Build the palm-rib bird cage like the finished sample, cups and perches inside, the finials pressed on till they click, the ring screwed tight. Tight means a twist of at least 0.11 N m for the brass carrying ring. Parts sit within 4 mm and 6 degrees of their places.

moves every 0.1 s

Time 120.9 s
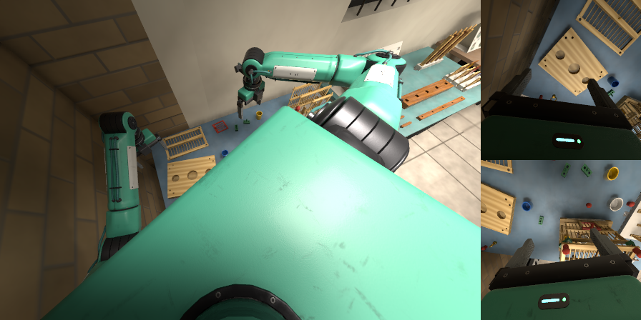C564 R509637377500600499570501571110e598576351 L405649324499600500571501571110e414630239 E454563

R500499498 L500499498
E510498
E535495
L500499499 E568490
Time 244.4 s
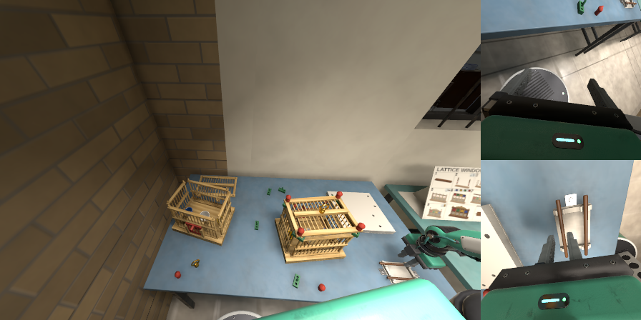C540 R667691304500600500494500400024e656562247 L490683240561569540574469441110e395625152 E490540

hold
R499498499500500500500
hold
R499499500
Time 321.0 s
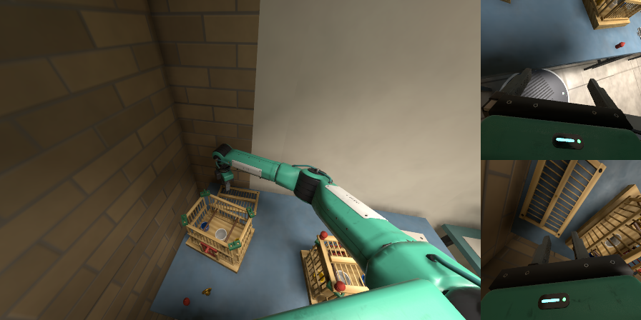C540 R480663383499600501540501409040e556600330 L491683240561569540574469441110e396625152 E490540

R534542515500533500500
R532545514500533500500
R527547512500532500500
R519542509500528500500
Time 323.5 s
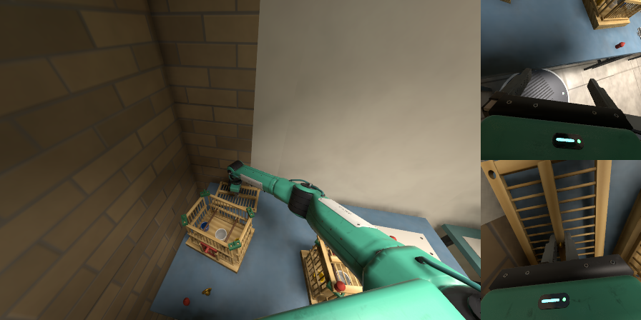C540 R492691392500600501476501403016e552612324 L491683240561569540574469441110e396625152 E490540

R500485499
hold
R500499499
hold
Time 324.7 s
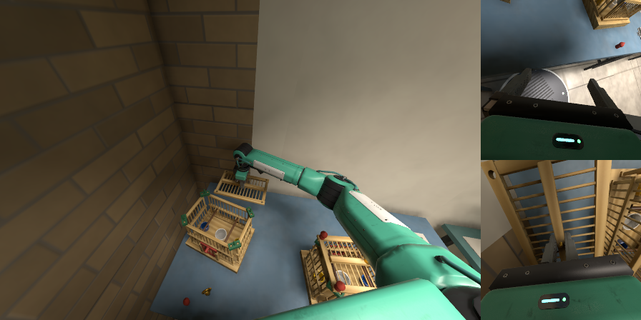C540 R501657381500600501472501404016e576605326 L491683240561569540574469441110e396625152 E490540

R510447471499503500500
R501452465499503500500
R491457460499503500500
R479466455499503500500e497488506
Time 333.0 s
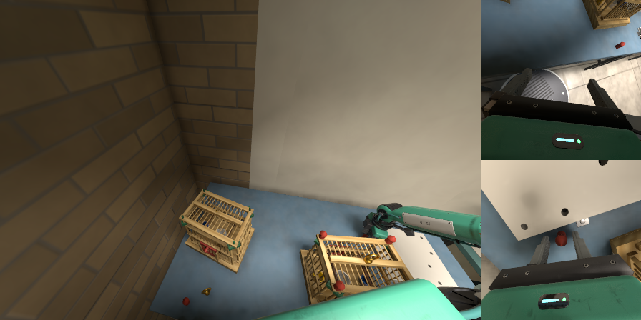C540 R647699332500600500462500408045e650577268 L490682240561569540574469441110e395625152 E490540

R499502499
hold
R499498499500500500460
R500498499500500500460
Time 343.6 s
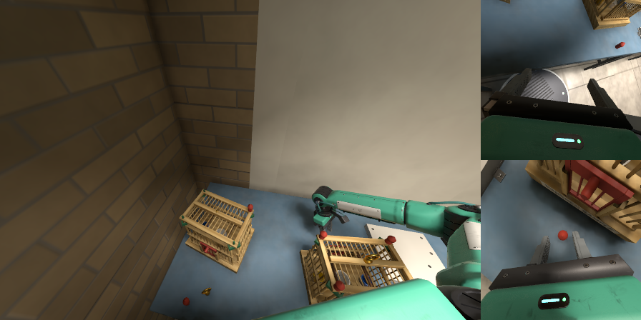C540 R599690333525591468421500439044e637593289 L491683240561569540574469441110e395625152 E490540

R499498499
hold
hold
R499509497
R500518495
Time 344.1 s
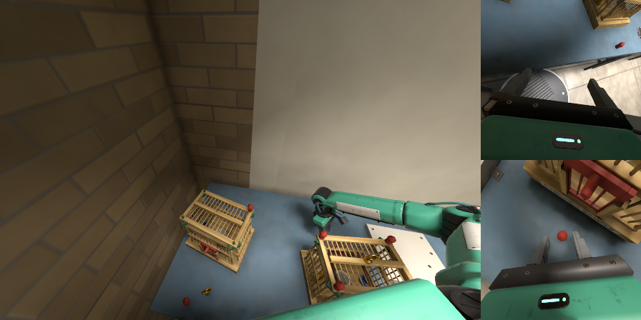C540 R599693332525591468421500439044e636594289 L491683240561569540574469441110e395625152 E490540

R502521493
R504517493
R502510495
hold
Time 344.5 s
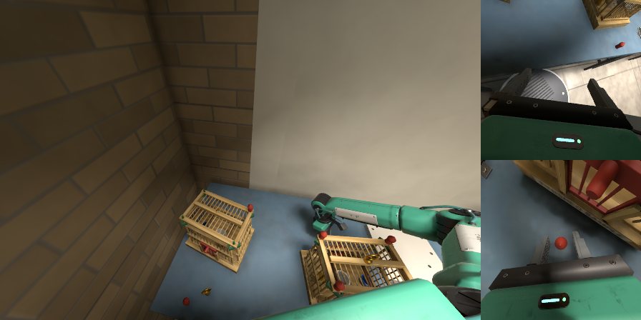C540 R600700330525591468421500439044e635597289 L491683240561569540574469441110e395625152 E490540

hold
R499498499500500500460
R500498499500500500460
R500499499501500500468
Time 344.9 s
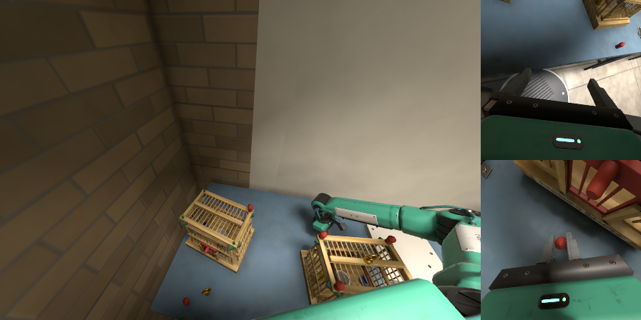C540 R600699330525591468421500439021e635597289 L491683240561569540574469441110e395625152 E490540

hold
R499497499
R499487500
R499477500
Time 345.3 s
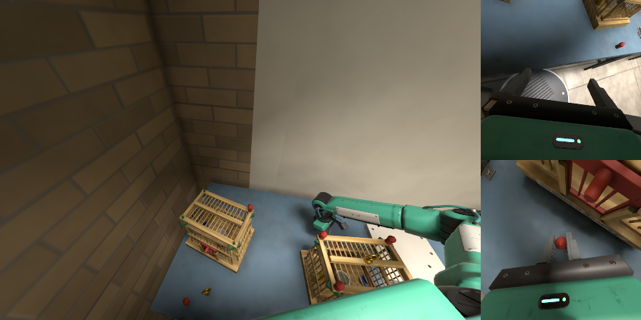C540 R600696331525592469421501439021e636596288 L491683240561569540574469441110e395625152 E490540

R499473499
R499476498
R500485499
hold
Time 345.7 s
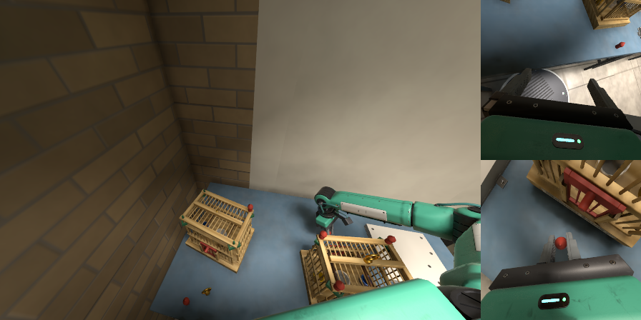C540 R600688331525592469421500439021e639591287 L491683240561569540574469441110e395625152 E490540

hold
hold
R488490500500503501500
R475480501501507501500
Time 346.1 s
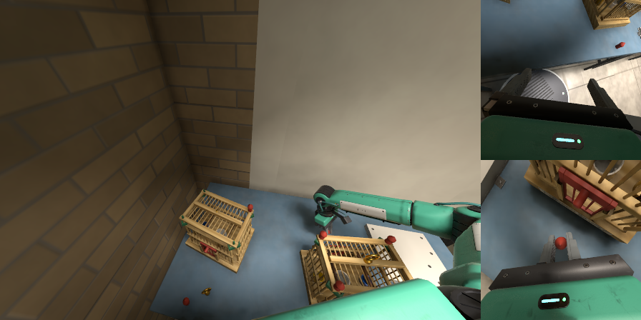C540 R598687331524592468420500440021e638591287 L491683240561569540574469441110e395625152 E490540

R460474502502511502500
R448471502502514503500
R442470501501517503500
R441470499501519503500e488503516
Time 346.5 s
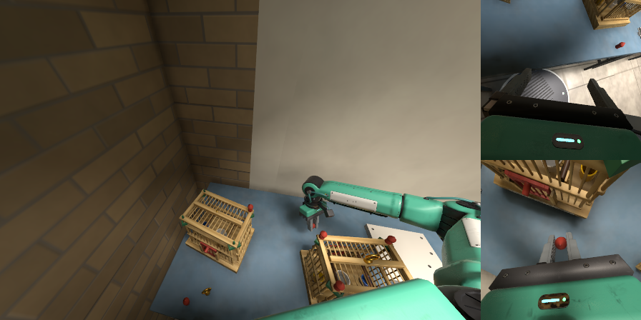C540 R575673332512593466408498461021e635592291 L491683240561569540574469441110e395625152 E490540

R442468496501521504500
R443467493500522504500
R444467488499523503500
R444468485498523502500
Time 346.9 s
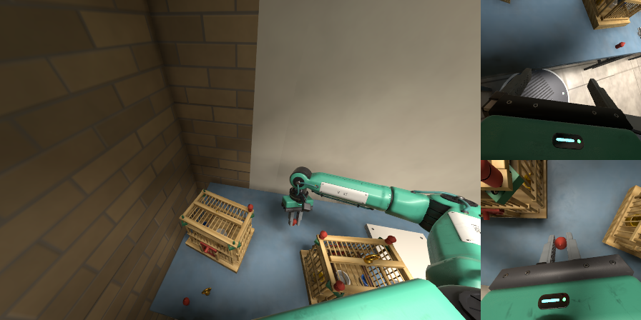C540 R550659329497594465400494494021e630594298 L491683240561569540574469441110e395625152 E490540

R444469481498522501500
R445471478497520501500
R444473476497518500500e477507519
R444477475497516500500
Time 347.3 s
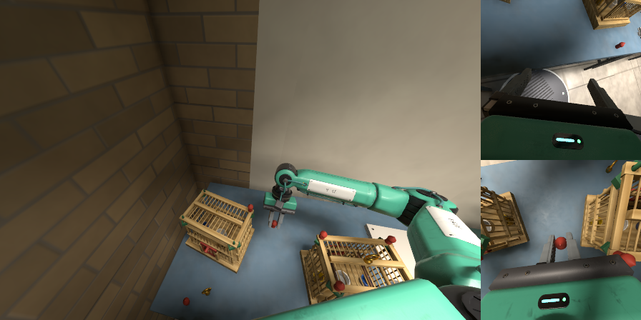C540 R526647320487592464403495523021e622598305 L491683240561569540574469441110e395625152 E490540

R444480474497514499500
R444482474498512499500
R444484474498510498500
R447486475498508498500
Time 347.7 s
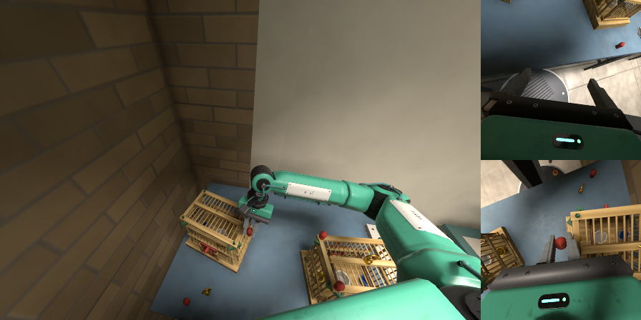C540 R502640309483592463408499539021e605603315 L491683240561569540574469441110e396625152 E490540

R458491480499506499500
R471496485499505500500
R485499492
R496499497
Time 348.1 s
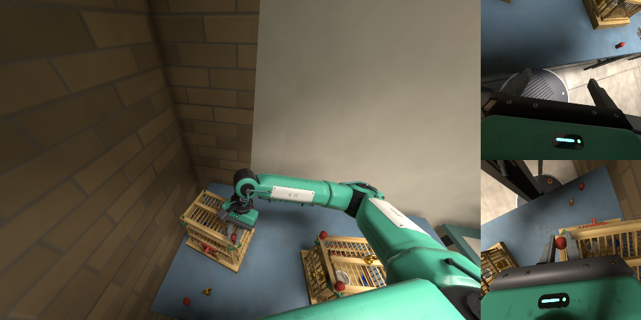C540 R491639304482591463410500544021e592607320 L491683240561569540574469441110e396625152 E490540

hold
hold
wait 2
R501500499
hold
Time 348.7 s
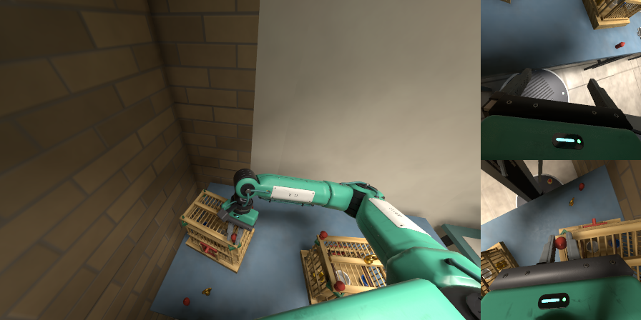C540 R491639304482591463410500544021e592607320 L491683240561569540574469441110e396625152 E490540

R501500499
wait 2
R500500497
R500501496
R500504496
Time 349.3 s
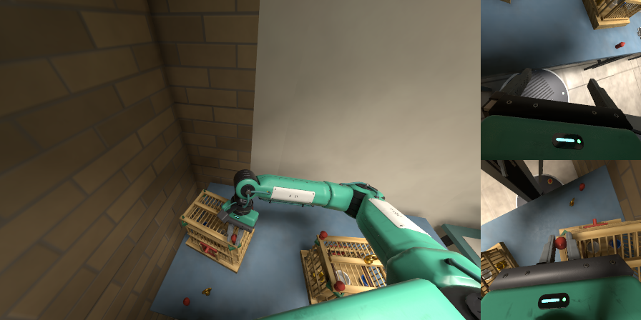C540 R491639303482591463410500544021e592607320 L491683240561569540574469441110e396625152 E490540

R500506498
R500506499
R500505499
R500503499
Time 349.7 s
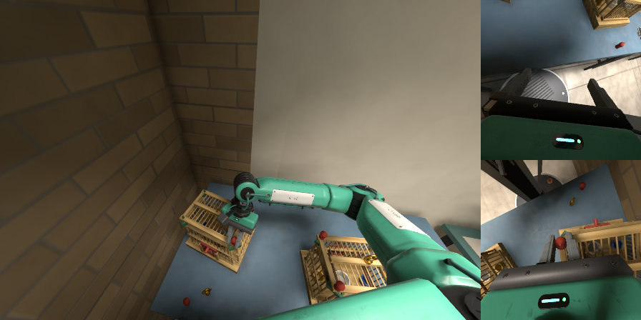C540 R491642303482591463410500544021e592608319 L491683240561569540574469441110e396625152 E490540

hold
hold
R501503499
R501506499
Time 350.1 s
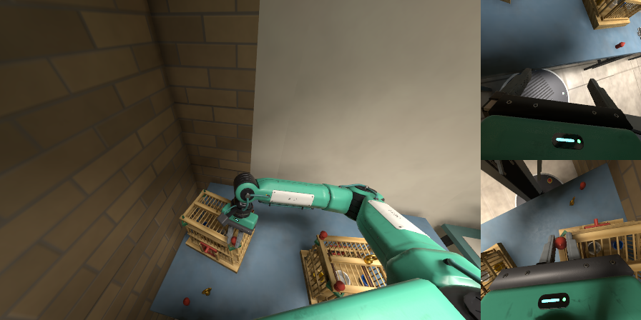C540 R491643303482591463410500544021e593609319 L491683240561569540574469441110e396625152 E490540

R500508499
R500508499
hold
hold
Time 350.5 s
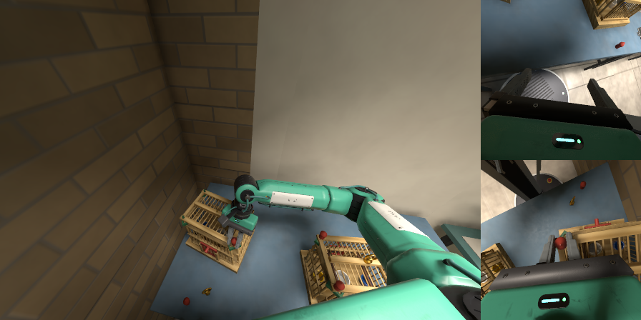C540 R491644304481591463410499544021e593609319 L491683240561569540574469441110e396625153 E490540

R501500499
R501495499
R500494499
hold
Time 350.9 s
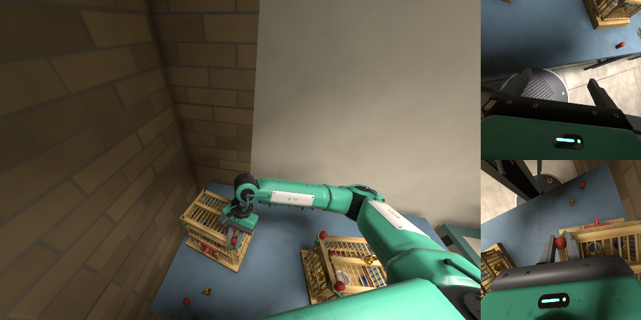C540 R491643303482591463410500544021e593609318 L491683240561569540574469441110e396625152 E490540

hold
hold
hold
R500502499
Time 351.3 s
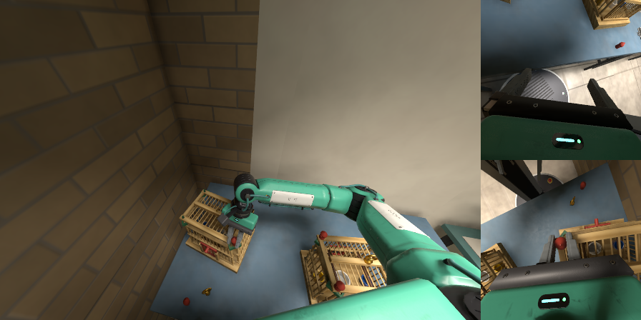C540 R491643303482591463410500544021e593609319 L491683240561569540574469441110e396625152 E490540

R500505499501500500519
hold
hold
hold
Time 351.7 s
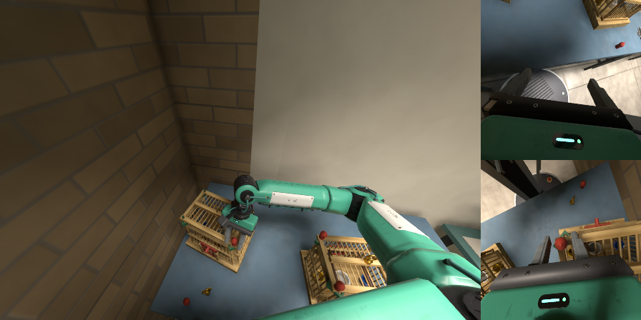C540 R491644303482591464410500544040e593609318 L491683240561569540574469441110e396625152 E490540

R501498499
R501490499
R500480499
R499470499
